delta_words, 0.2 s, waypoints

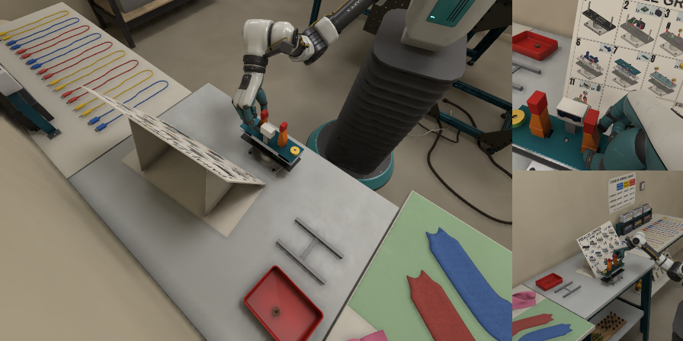R 21 512 445, 35 89 -30, -66 0 -75, 7, tips 15 31 124, 16 61 125, 6 44 71, -10 40 64, -21 39 57. Base. Camera 630, 2 87 50, 100 -2 0

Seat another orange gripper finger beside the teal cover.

R right 0 open 1t500498500i499501500m500500502r500500502l500500502 B500500500
